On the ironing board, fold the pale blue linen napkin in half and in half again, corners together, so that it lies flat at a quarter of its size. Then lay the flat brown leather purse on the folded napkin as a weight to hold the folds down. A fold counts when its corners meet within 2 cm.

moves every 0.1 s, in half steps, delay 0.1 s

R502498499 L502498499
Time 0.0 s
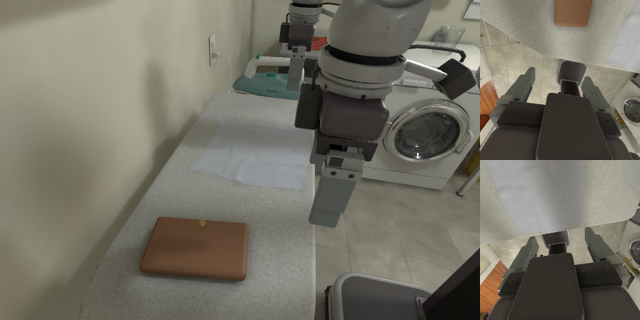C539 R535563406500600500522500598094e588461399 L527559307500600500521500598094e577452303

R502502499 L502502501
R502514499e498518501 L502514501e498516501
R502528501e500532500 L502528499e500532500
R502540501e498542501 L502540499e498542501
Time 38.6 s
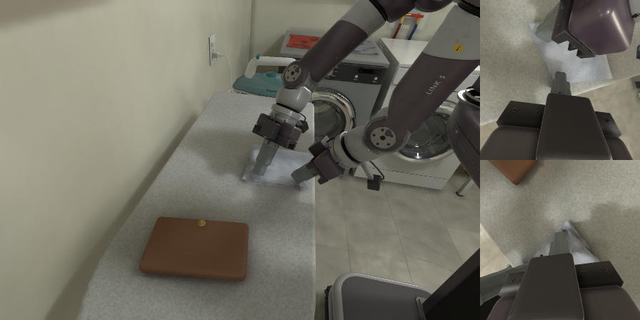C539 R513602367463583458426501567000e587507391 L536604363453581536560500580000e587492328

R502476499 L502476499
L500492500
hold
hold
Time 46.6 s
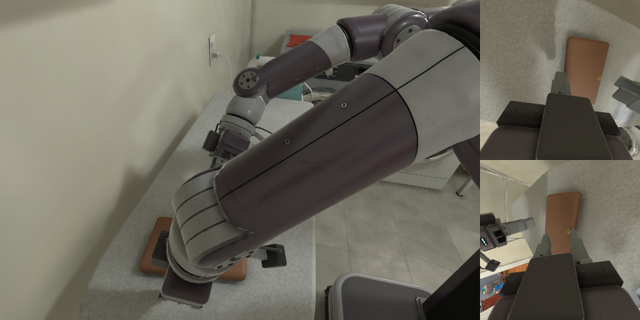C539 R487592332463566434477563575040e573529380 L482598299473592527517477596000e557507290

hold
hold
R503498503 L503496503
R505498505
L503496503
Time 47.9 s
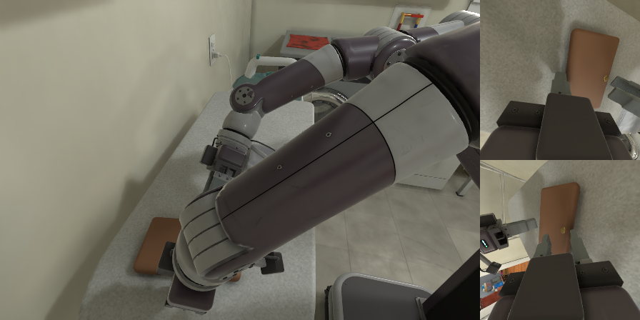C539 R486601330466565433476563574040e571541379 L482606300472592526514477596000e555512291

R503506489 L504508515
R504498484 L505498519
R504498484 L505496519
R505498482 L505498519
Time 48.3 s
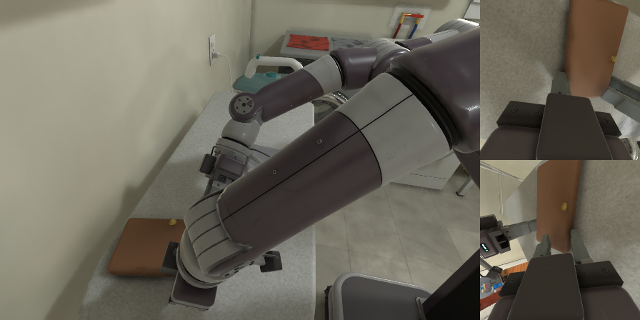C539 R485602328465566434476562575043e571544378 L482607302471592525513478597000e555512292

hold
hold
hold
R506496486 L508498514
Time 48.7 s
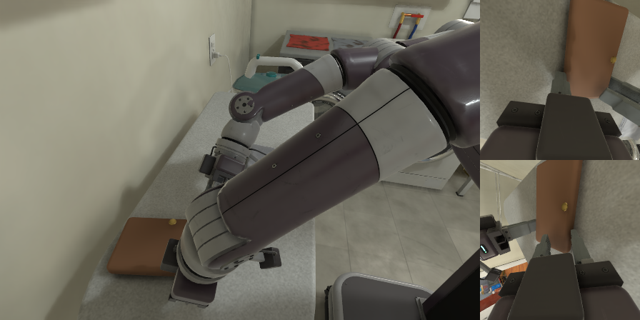C539 R485602328465567435476561575043e571544377 L482607302471593524513479597000e554512293

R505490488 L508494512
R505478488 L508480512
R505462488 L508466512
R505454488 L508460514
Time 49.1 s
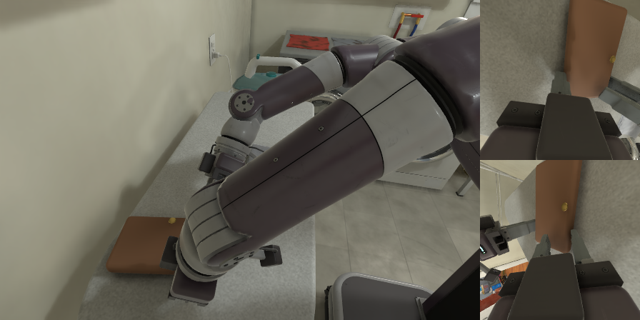C539 R485599328465567434476561575043e571540377 L482604302471593524513479597000e556509293

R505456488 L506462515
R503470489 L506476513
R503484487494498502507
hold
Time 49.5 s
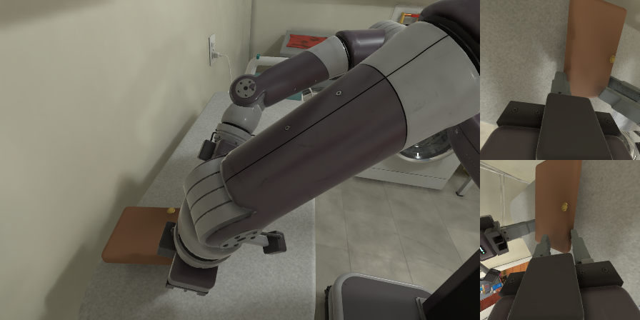C539 R485594328465567434476561575043e571536377 L482599302471593524513479597000e557506293

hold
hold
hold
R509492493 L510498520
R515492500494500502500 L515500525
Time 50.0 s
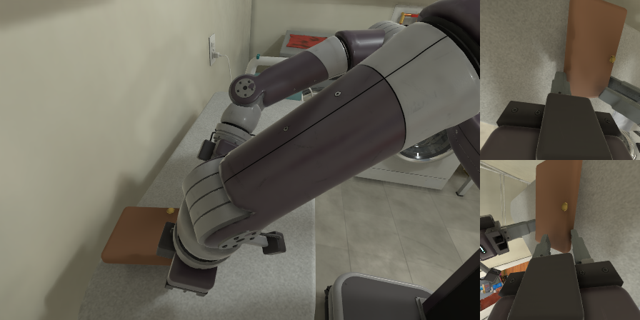C539 R486594328465567434476561575043e572535378 L482599302471593524513479597000e557506293

R523492508 L524498533504504499500
R530492517494502502500 L530496541504506499500
R539492527 L537498552504506501500
R544492533496502501500 L545498558504506501500
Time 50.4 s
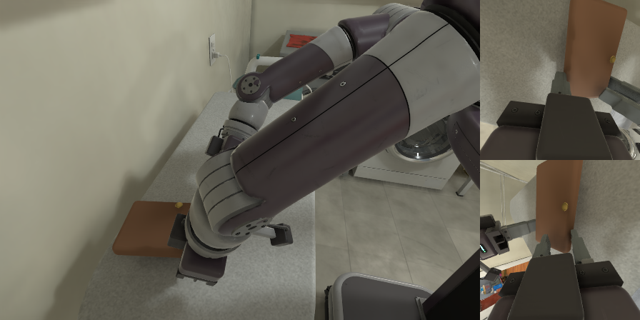C539 R490594333464566435478562575043e575525381 L486599307472593525514478597000e559502296

R550494540496504501500 L551498565504508499500
R554494545496504501500 L555498570504508499500
R557494549496504499500 L558498573504508499500
R560494552494504500500 L561498577503510497500
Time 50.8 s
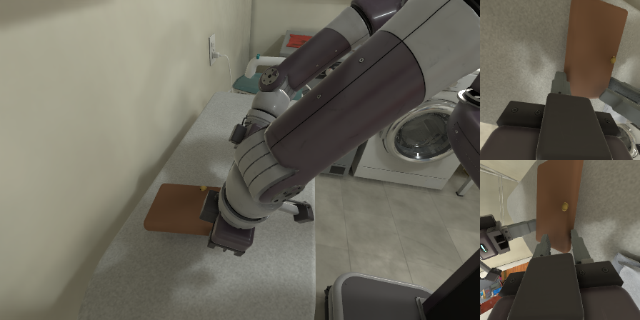C539 R502594345461567437481561577043e581513387 L496599319472592526518478596000e563495303

R563496555494504502500 L564498580503510497500
R561496556496504501500 L564498582504508499500
R563496555496504501500 L566498579504508499500
R561496554494504502500 L563496578504510499500
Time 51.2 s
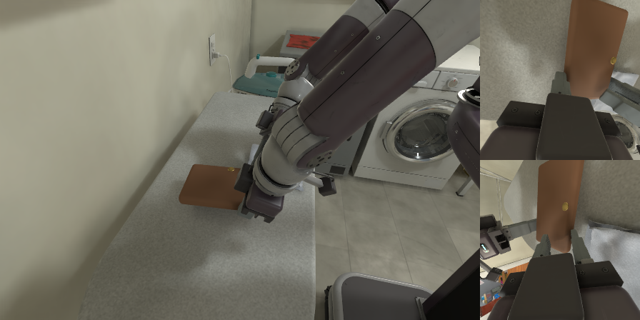C539 R515593360458567439485561578043e590505394 L509599334473593527522479595000e568490312

R558496550494504502500 L561496577503510497500
R555496549496504501500 L560498575503510497500
R552496546494502502500 L557498569506508498500
R546496539494502502500 L551496563506508498500
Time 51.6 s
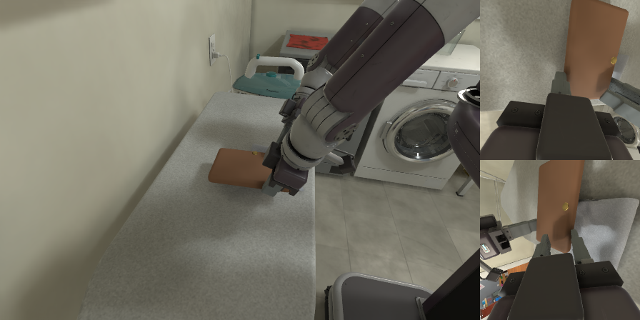C539 R529593373455567441488561578043e598500401 L521599349475593528527479594000e573488320

R540498532494504502500 L545498558e513494532
R534502526 L541502549503506497500e508498529
R524510518 L530510541503508497500e503506524
R517518508497502503500 L524518533e497514519
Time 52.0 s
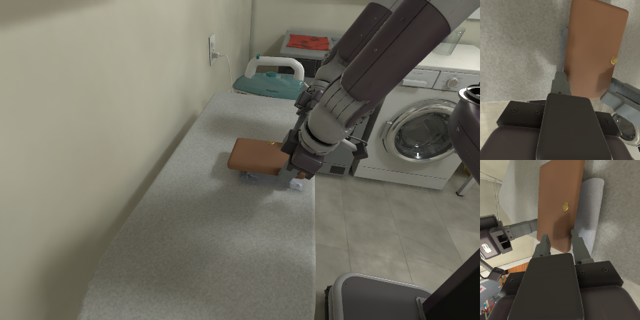C539 R537594383454567441490562578043e601499406 L529600358476593528529479593000e576487326

R508518500 L515516523e495514514
R502514491 L509512516e494512508
R499512488 L506512513
R499512488 L505510511
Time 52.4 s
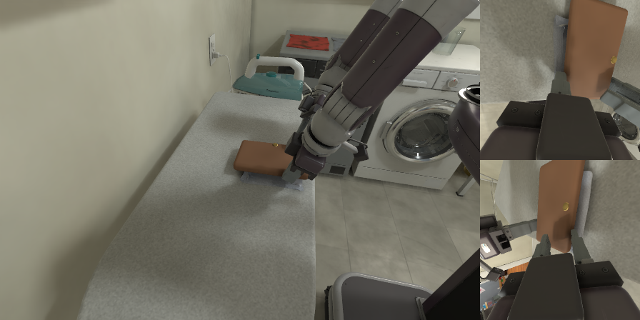C539 R539599385454567442491561579043e601502407 L531605361477593528530479593000e574490328

L507506510
hold
R497498488
hold
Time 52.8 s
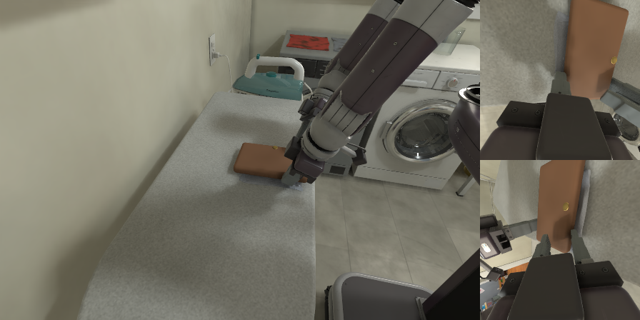C539 R540600385453567442491561579043e601503407 L531606361476593528530479593000e574491329

L505498509
R498498494 L504498505
R500496500 L502496499
R503486510 L501486487
R508474521498500501540 L497472476504502499540
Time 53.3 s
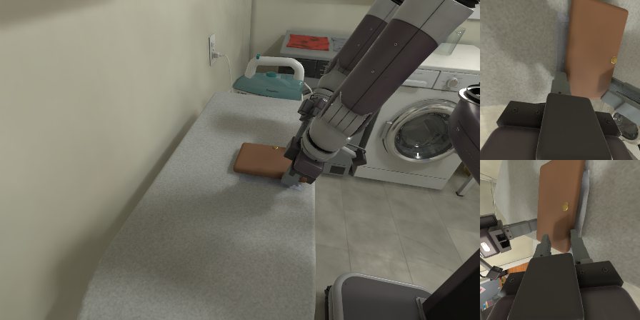C539 R540600386453566441490563577040e601503409 L531606360477593530531478593000e574490327

R512452534498500501540 L492450463502500501540
R512430544498500501540 L491432453501500502540
R513418548500500500518 L490422449500500500540
R512418544 L491422451499500498539
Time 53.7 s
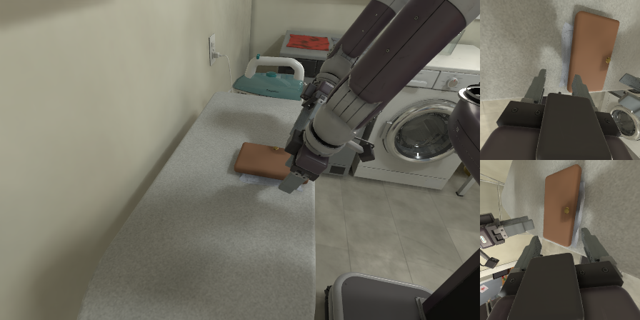C539 R542588394453565440490563577094e608493412 L529593352476592531532477592069e579480318

R509436533 L493438460
R506458521 L495460474
R503478510 L497480488
hold
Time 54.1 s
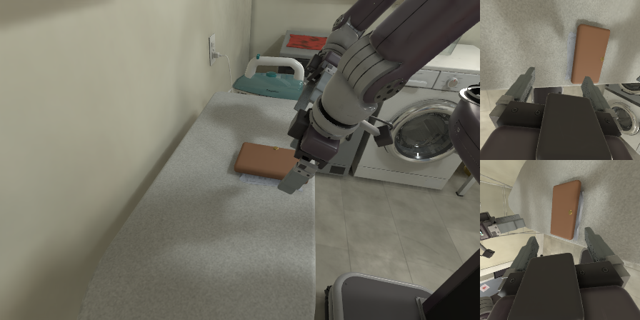C539 R544576401453565441490563577094e612488413 L527582345477592531531477592094e583475313

L502498499
hold
hold
hold
R501498498 L501500498
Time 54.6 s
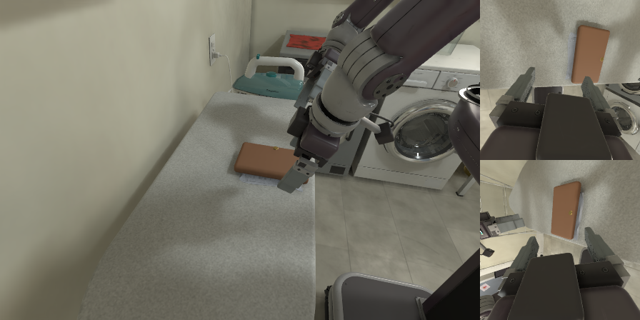C539 R544576401453565440490563577094e612488413 L527581345477592531531477592094e584475313

hold
R501498498 L501498498
hold
hold
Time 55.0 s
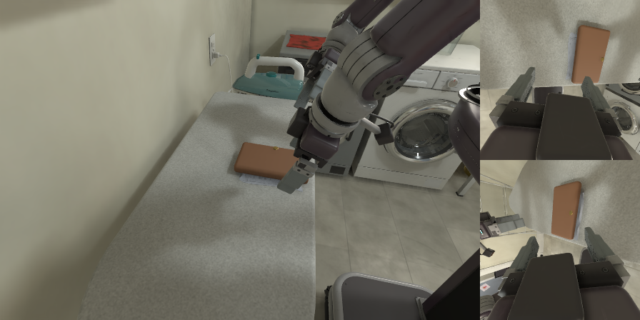C539 R543576401453565440490563577094e612488412 L527581344477592531531477592094e584475313

hold
hold
hold
hold
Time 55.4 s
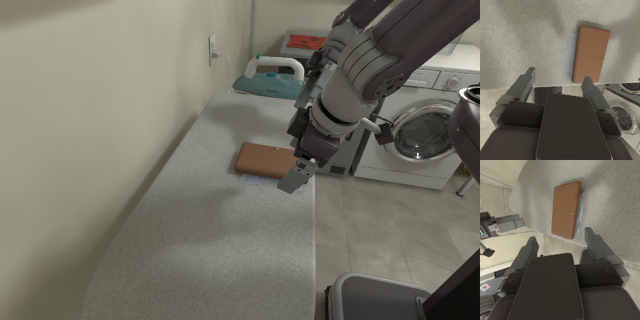C539 R543576401453565440490563577094e612488412 L527581344477592531531477592094e584475313

hold
hold
hold
hold
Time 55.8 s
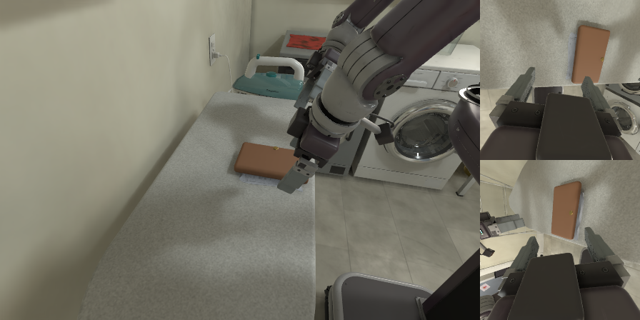C539 R543576401453565440490563577094e612488412 L527581344477592531531477592094e584475313

done
